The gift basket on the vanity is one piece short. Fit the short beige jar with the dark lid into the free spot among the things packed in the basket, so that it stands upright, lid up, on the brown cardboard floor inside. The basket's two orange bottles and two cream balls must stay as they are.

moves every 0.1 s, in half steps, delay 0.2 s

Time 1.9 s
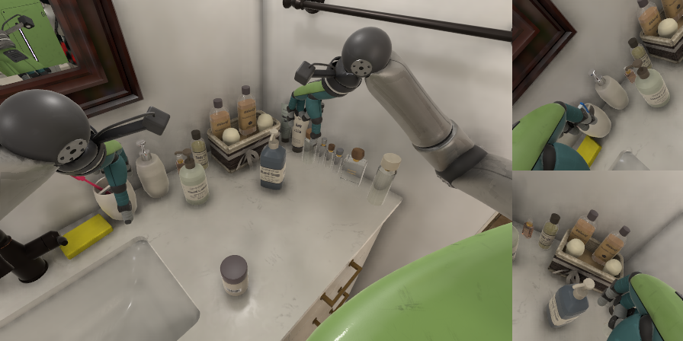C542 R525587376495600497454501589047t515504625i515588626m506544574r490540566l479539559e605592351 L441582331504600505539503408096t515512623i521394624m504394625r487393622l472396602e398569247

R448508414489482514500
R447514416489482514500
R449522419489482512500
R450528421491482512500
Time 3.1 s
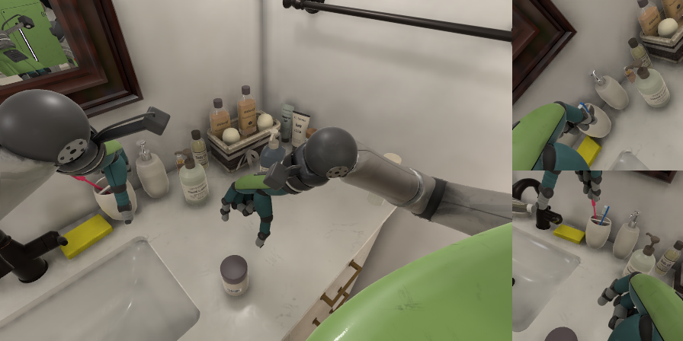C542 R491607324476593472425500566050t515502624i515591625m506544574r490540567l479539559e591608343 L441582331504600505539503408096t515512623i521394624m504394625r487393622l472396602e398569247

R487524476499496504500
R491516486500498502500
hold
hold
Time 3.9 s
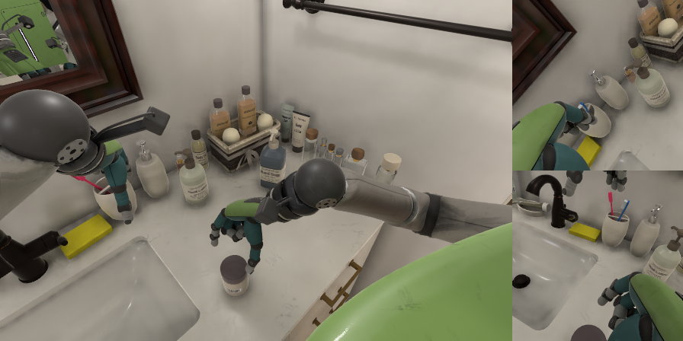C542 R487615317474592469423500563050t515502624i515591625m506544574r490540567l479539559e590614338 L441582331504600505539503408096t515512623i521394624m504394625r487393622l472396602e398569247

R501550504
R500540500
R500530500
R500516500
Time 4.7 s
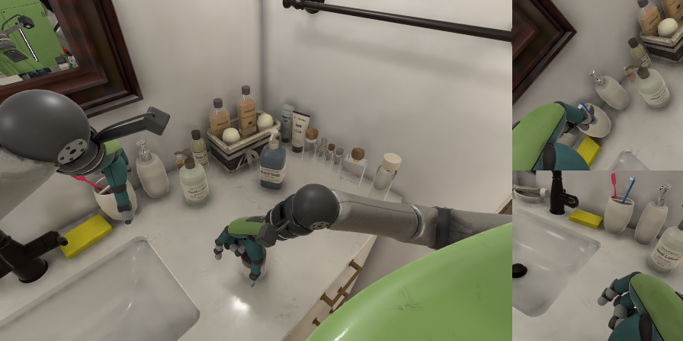C542 R487628318474592469423500563050t515502624i515591625m506544574r490540567l479539559e596619332 L441582331504600505539503408096t515512623i521394624m504394625r487393622l472396602e398569247

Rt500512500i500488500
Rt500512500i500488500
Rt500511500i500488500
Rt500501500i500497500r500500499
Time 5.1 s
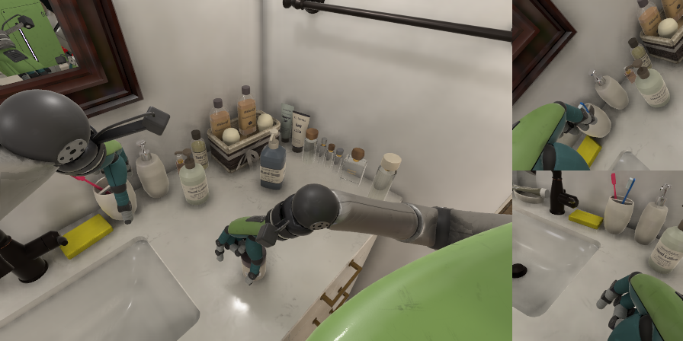C542 R487628318474592469423500563038t515510624i515583625m506544574r490540567l479539559e596619332 L441582331504600505539503408096t515512623i521394624m504394625r487393622l472396602e398569247

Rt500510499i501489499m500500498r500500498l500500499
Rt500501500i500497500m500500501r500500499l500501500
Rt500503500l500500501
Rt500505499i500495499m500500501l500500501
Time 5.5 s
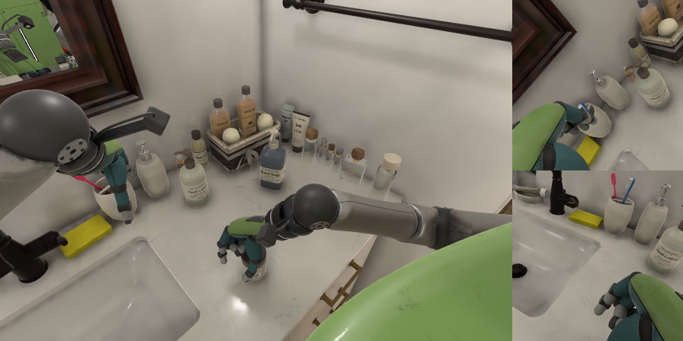C542 R487628318474592469423500563024t515519624i516572625m506544573r490540565l479539559e596619332 L441582331504600505539503408096t515512623i521394624m504394625r487393622l472396602e398569247

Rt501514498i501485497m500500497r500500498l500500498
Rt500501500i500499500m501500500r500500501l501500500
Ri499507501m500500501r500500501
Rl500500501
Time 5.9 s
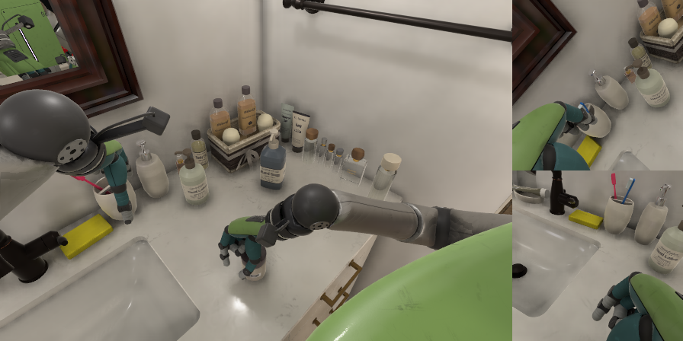C542 R487628318474592469423500563011t516527623i516563624m506544572r490540565l478539559e596619332 L441582331504600505539503408096t515512623i521394624m504394625r487393622l472396602e398569247

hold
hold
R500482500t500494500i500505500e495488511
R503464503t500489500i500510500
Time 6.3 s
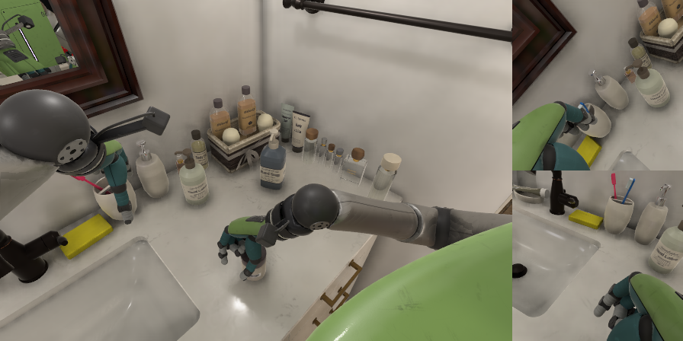C542 R487628318474592469423500563022t515521624i515573625m506544574r490540566l478539560e596619332 L441582331504600505539503408096t515512623i521394624m504394625r487393622l472396602e398569247

R514458511t500484500i500515500
R527460518t500486500i500513500
R533472524
R535486526
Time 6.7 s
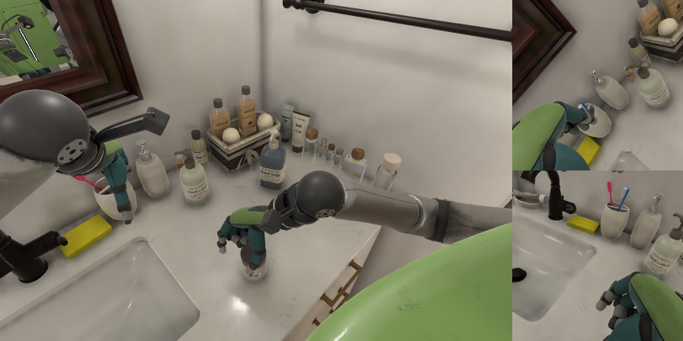C542 R489621320474592469423500563040t515509624i515585625m506544574r490540566l478539560e596616335 L440582331504600505539503408096t515512623i521394624m504394625r487393622l472396602e398569247

R528492521
R521496515
R510498509
hold
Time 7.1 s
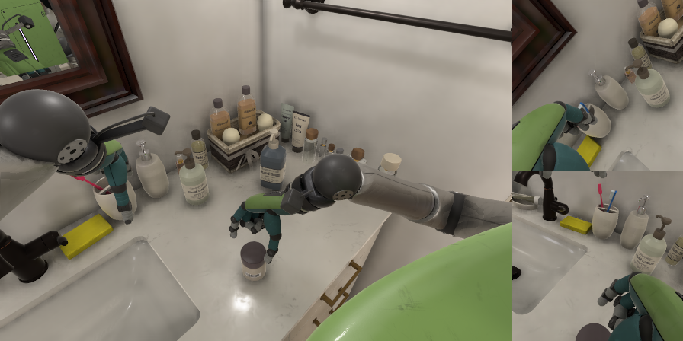C542 R496618324474592469423500563049t515503624i515590625m506544574r490540566l478539560e603613337 L441582331504600505539503408096t515512623i521394624m504394625r487393622l472396602e398569247

hold
hold
R499518504
R499534506
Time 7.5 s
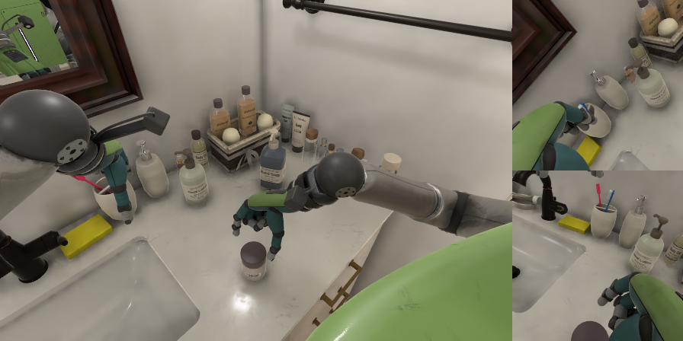C542 R497617325474592469423500563049t515502624i515590625m506544574r490540566l478539560e604613338 L441582331504600505539503408096t515512623i521394624m504394625r487393622l472396602e398569247

R501538506
R500538502
R500532500
R500524500
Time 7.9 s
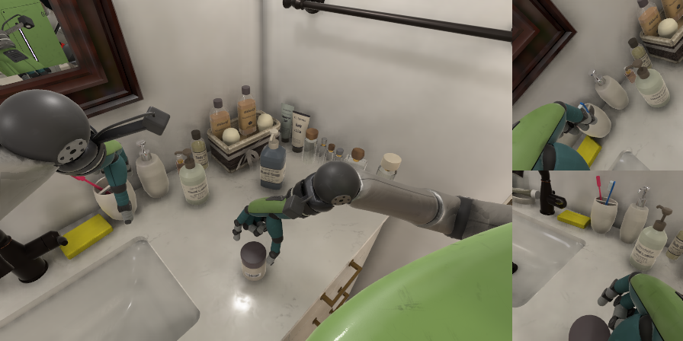C542 R496624326475592469423500563049t515502624i515590625m506544574r490540566l478539560e606615335 L441582331504600505539503408096t515512623i521394624m504394625r487393622l472396602e398569247

R500512500
hold
hold
Rt500504500i500497500
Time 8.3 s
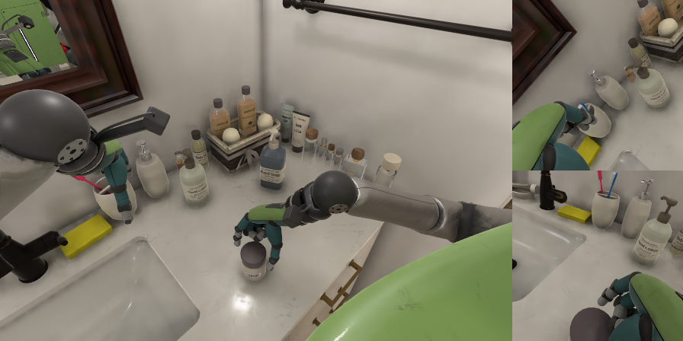C542 R496628326474592469423500563049t515502624i515590625m506544574r490540566l478539560e608616333 L441582331504600505539503408096t515512623i521394624m504394625r487393622l472396602e398569247

Rt500510500i500491500
Rt500513500i500487500
Rt500512500i500488500
Rt500501500i500499500
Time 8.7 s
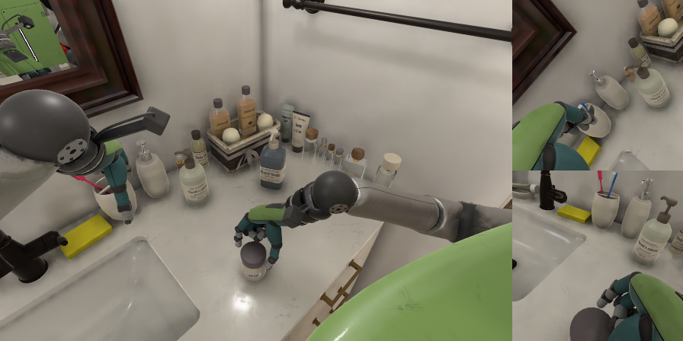C542 R496628326474592469423500563040t515509624i515585625m506544574r490540566l478539560e608616333 L441582331504600505539503408096t515512623i521394624m504394625r487393622l472396602e398569247

Rt500506500i500494500m500500499r500500499l501500499
Rt501517497i502483497m500500497r500500497l501500497
Rt502528495i503473494
Rm500500497r500500497
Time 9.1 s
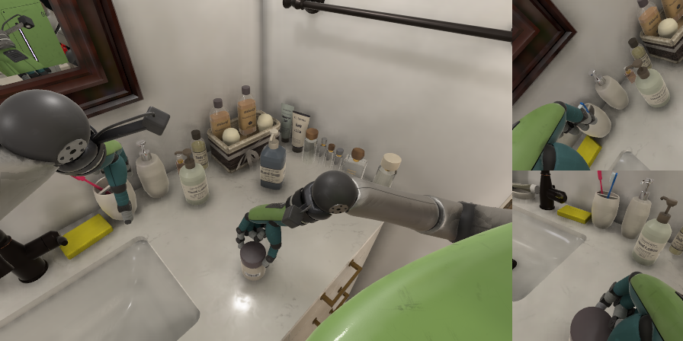C542 R496628326474592469423500563032t515514624i515578625m506544574r490540566l479539559e608616333 L441582331504600505539503408096t515512623i521394624m504394625r487393622l472396602e398569247

Rt502530493i503471492m500500497r500500497l501500498
Rm500500497l501500498
Rm500500497r500500497l500500498
Rm500500497r500500497l500500498
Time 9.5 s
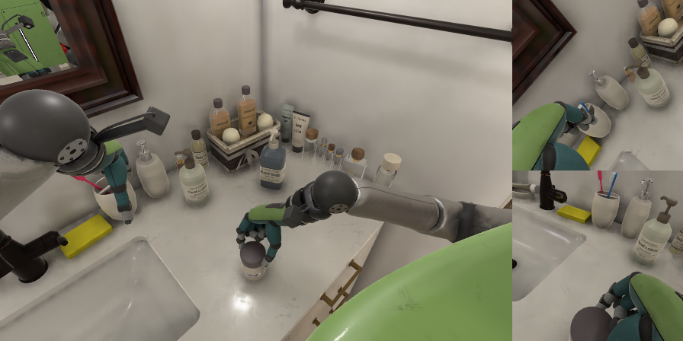C542 R496628326475592469423500563029t515516624i515577625m506544570r490540562l479539556e608616333 L441582331504600505539503408096t515512623i521394624m504394625r487393622l472396602e398569247

R500498502
R500484502m500500497r500501498l500501498
R499466506
R495446521500504500500t503529493i504472493m500500497r500501498l500501498
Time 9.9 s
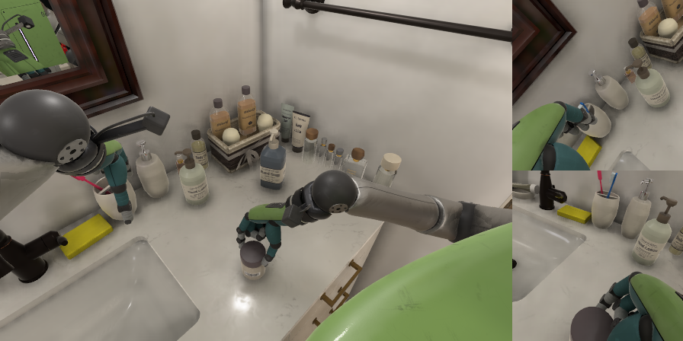C542 R496628326475592469423500563029t515516624i515577625m506544566r490540559l479539554e608616333 L441582331504600505539503408096t515512623i521394624m504394625r487393622l472396602e398569247

R493436539500510500500
R486434560500520500500t502528493m500501498r499501499l500501499
R483440574500528500500
R482446580500532500500e467466529
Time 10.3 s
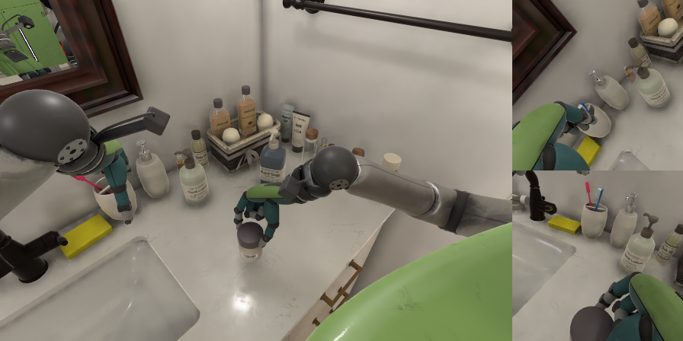C542 R495616333473592471426500568029t515516624i516577625m506544563r490541557l478541551e604612338 L441582331504600505539503408096t515512623i521394624m504394625r487393622l472396602e398569247

R484452580500534500500t503529493i502471492r500502499e467466527
R482456578500536500500
R483460574500538500500
R482462572502536500500
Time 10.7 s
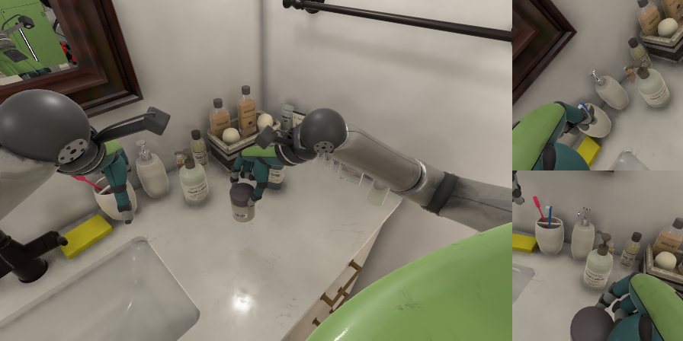C542 R491605351466592478445500584029t514516624i516577625m506545562r490542556l478541551e597605344 L441582331503600505539503408096t515512623i521394624m504394625r487393622l472396602e398569247

R484464570502536500500t504528493i503472493
R485466566500536500500
R485466566500536500500t503527494i503473494e463462518
R487466567502536500500t502526494i503474494e474446525
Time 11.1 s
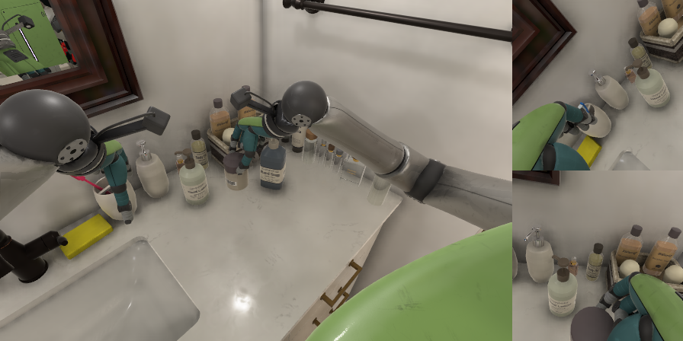C542 R488597367462592488471500596030t515516624i515577625m506545562r490543556l478541551e588599348 L441582331503600505539503408096t515512623i521394624m504394625r487393622l472396602e398569247

R492466572502536498500e478440526
R498470573500536498500e484436525
R502474574500536500500t501525494i503475494e485444519
R512482581502536500500e487462511
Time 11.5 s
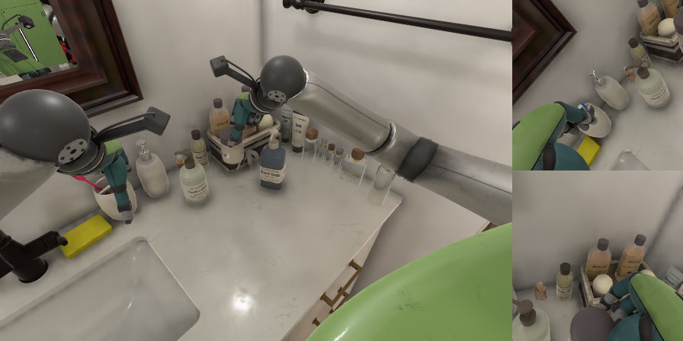C542 R485589383460592499498500600030t516516624i515577625m506545562r490543556l478541551e581589353 L441582331503600505539503408096t515512623i521394624m504394625r487393622l472396602e398569247

R521488587502536500500e488474506
R529498589500534500500e491480504
R533504590500532500500e493484503
R530508583502524500500e495488503
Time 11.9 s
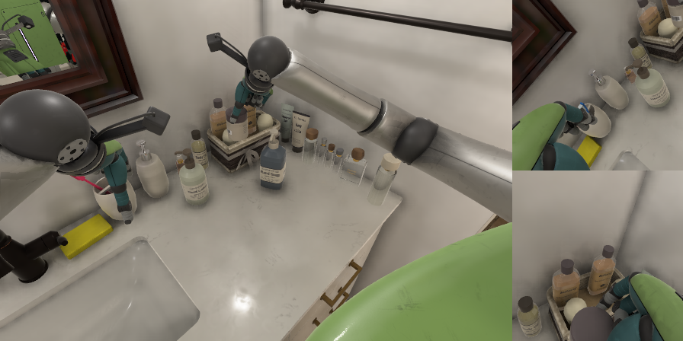C542 R489586402461592510525500597030t515516624i515577625m506545562r490543556l478541551e578579356 L441582331503600505539503408096t515512623i521394624m504394625r487393622l472396602e398569247

R526510574502518500500e500488502
R523510563
R517510551
R514506538
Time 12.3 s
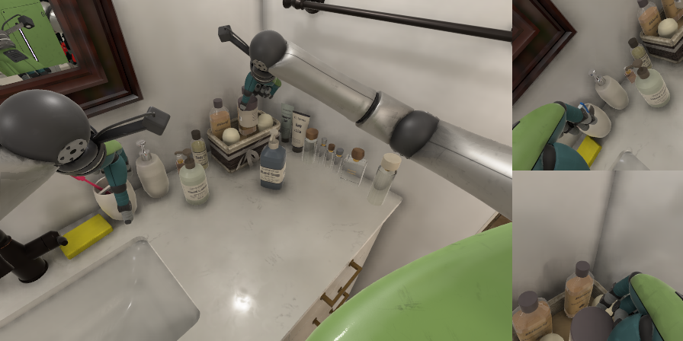C542 R496588420464592516541500591030t515516624i515577625m506545562r490543556l478541551e577576357 L441582331504600505539503408096t515512623i521394624m504394625r487393622l472396602e398569247

R509504525
R506502512
hold
hold
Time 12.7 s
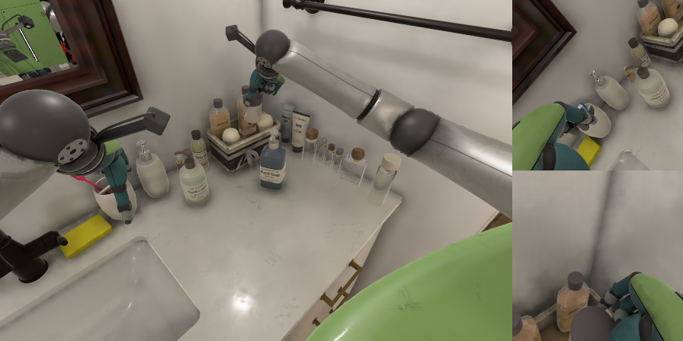C542 R498590427464592516541500591030t515516624i515577625m506545562r490543556l478541551e577575357 L441582331504600505539503408096t515512623i521394624m504394625r487393622l472396602e398569247

hold
R489514512
R481530522
R480544524
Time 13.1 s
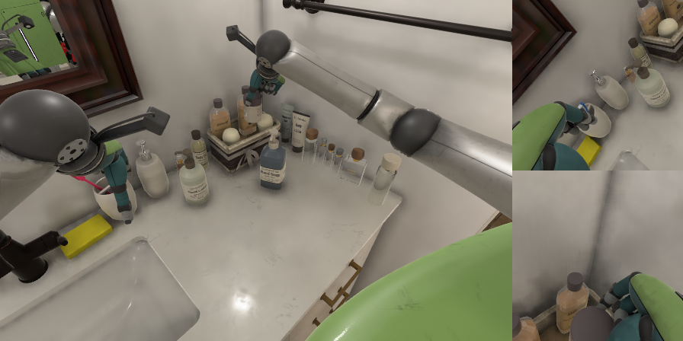C542 R498590427464592517541500591030t515516624i515577625m506545562r490543556l478541551e578575357 L441582331504600505539503408096t515512623i521394624m504394625r487393622l472396602e398569247

R485552521
R491558512
R497558503
R500552500
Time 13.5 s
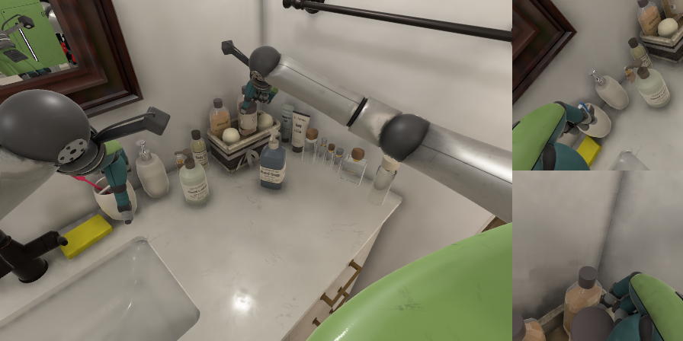C542 R494601433464592516541500591030t515516624i515577625m506545562r490543556l478541551e573577355 L441582331503600505539503408096t515512623i521394624m504394625r487393622l472396602e398569247

R502546500
R500534500e507510497
R500526498
R500514500
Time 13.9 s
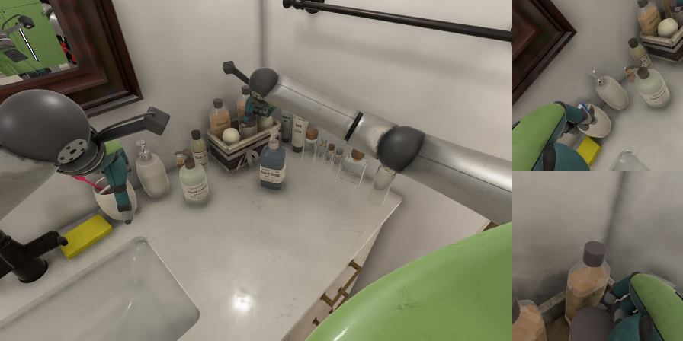C542 R494612433464592517541500591030t515516624i515577625m506545562r490543556l478541551e573583354 L441582331504600505539503408096t515512623i521394624m504394625r487393622l472396602e398569247

R500508500
hold
hold
Rt500519496i502480496
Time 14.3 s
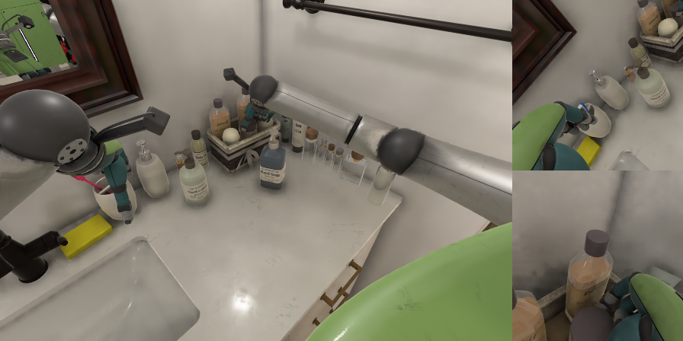C542 R494615433464592517541499591030t515516624i515577625m506545562r490543556l478541551e573584353 L441582331504600505539503408096t515512623i521394624m504394625r487393622l472396602e398569247

Rt500506499i501493499
Rt500499500i500501500
R500502500i500502500
Rt501499500i500502500
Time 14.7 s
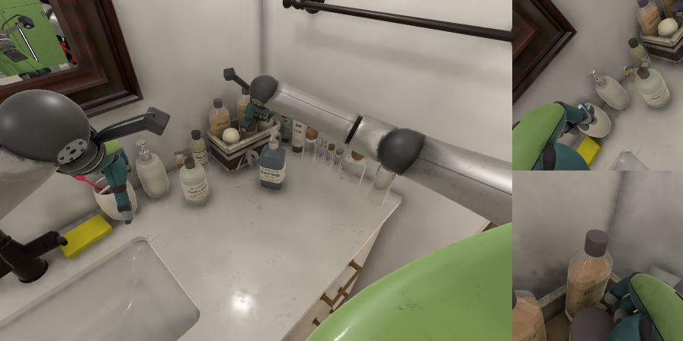C542 R494615433464592517541499591031t515515624i515578625m506545562r490543556l478541551e573584353 L441582331504600505539503408096t515512623i521394624m504394625r487393622l472396602e398569247

Rt500498500i500502500
R500500500t500494500i500505500m500499502r500499501l500499501
Ri500505500m500499506r500499502l500499504
Rt500497500i500503500r500498506l500499503
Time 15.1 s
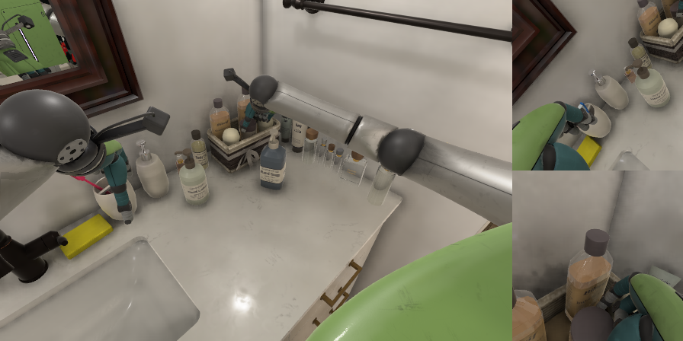C542 R494615433464592517541500591035t515513624i515580625m506545562r490543556l478541551e573584353 L441582331504600505539503408096t515512623i521394624m504394625r487393622l472396602e398569247

Rm500500506r500499504l501499506
R500498500t500501500m500500506r500497504l501499504
R500486500m500500505r500498503l501499504
R500468500m500500504r500499503
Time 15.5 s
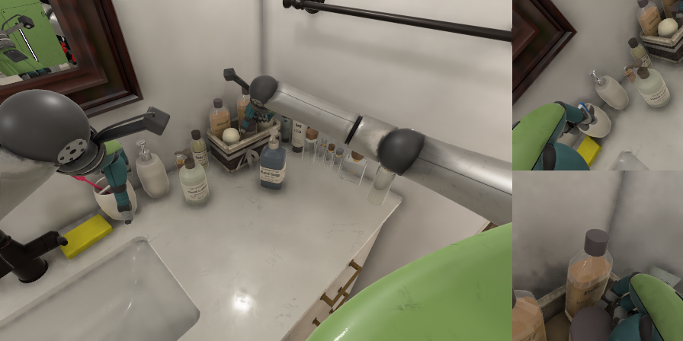C542 R494615433464592517541500591040t515509624i515584625m506544569r490541561l478540556e573584353 L441582331504600505539503408096t515512623i521394624m504394625r487393622l472396602e398569247

R500450498
R503434495r500500502l500500501
R511422486r500501502
R517414477
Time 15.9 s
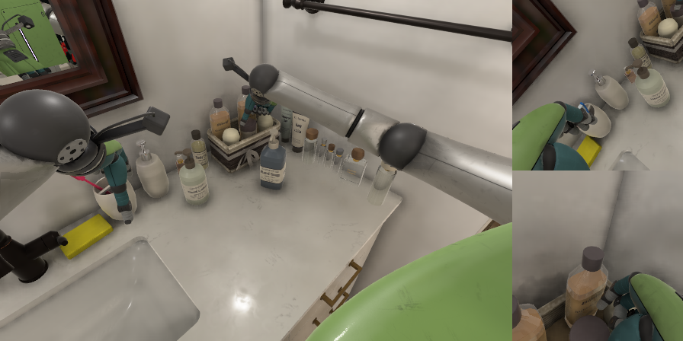C542 R494606432463592517541500591039t515509624i515584625m506544574r490539564l479539559e573581354 L441582331504600505539503408096t515512623i521394624m504394625r487393622l472396602e398569247

R526420465e532474513
R533430456
R535450453
R533466452
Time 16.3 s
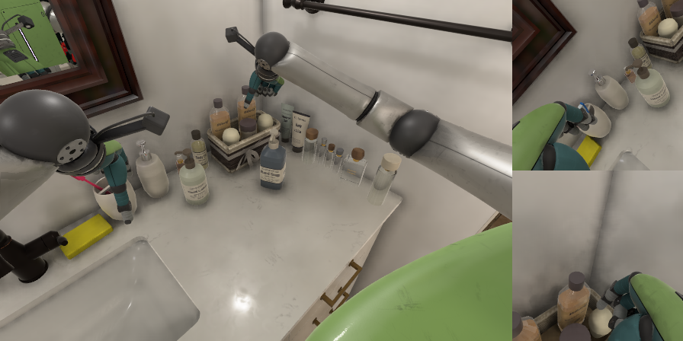C542 R499589426463591517541499591039t515509624i515584625m506544574r490540566l479539560e577576357 L440582331504600505539503408096t515512623i521394624m504394625r487393622l472396602e398569247

R528480459498498500500
R521488470
R512494484
hold
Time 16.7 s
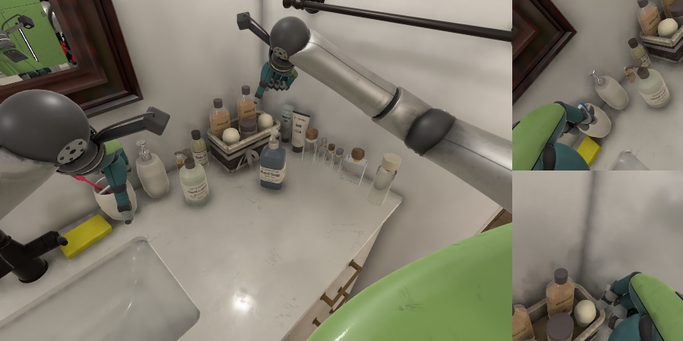C542 R506582417463591517540499592039t515509624i515584625m506544574r490540566l479539560e585576358 L441582331504600505539503408096t515512623i521394624m504394625r487393622l472396602e398569247

hold
hold
hold
hold
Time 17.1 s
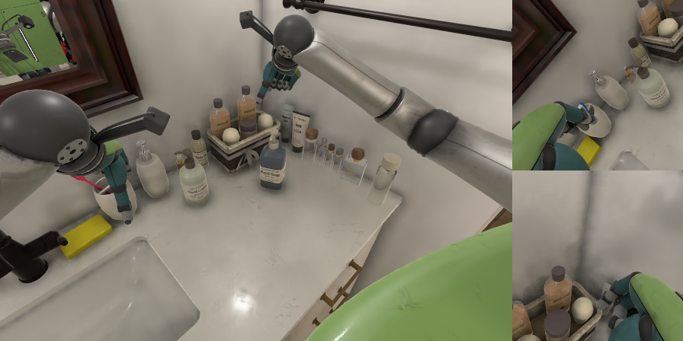C542 R507581415463592516540500592039t515509624i515584625m506544574r490540566l479539560e587576358 L441582331504600505539503408096t515512623i521394624m504394625r487393622l472396602e398569247

hold
hold
hold
hold
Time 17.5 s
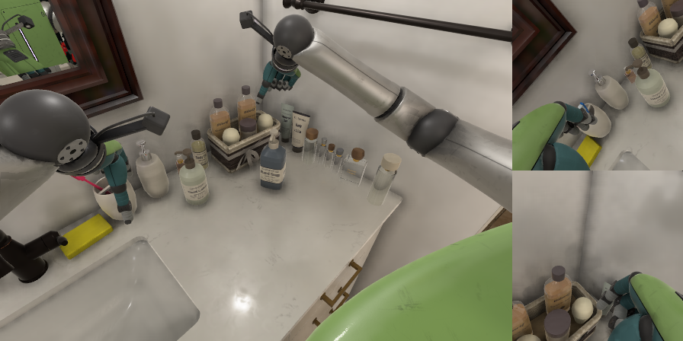C542 R507581415463592516540500592039t515509624i515584625m506544574r490540566l479539560e586576358 L441582331504600505539503408096t515512623i521394624m504394625r487393622l472396602e398569247

hold
hold
hold
hold
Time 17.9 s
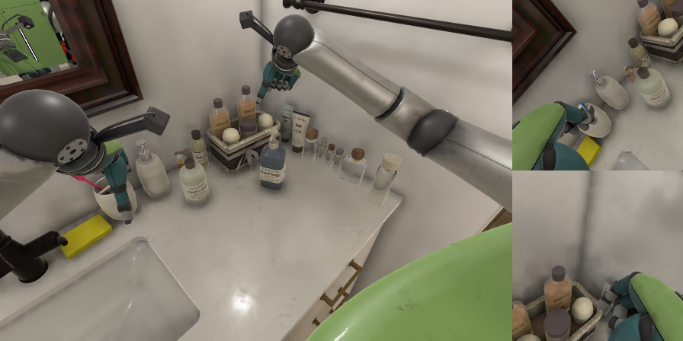C542 R506581415463592516540500592039t515509624i515584625m506544574r490540566l479539560e586576358 L441582331504600505539503408096t515512623i521394624m504394625r487393622l472396602e398569247

hold
hold
hold
hold
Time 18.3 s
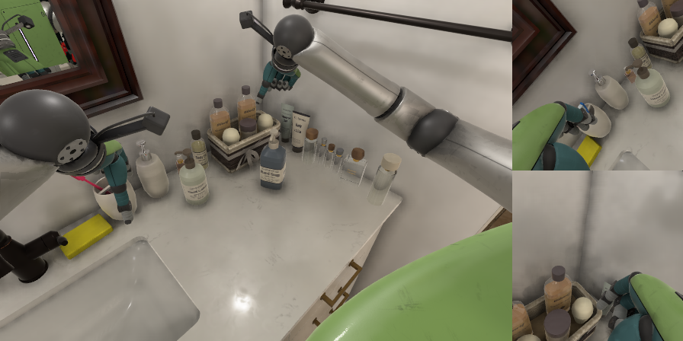C542 R506581415463592516540500592039t515509624i515584625m506544574r490540566l479539560e586576358 L441582331504600505539503408096t515512623i521394624m504394625r487393622l472396602e398569247

done
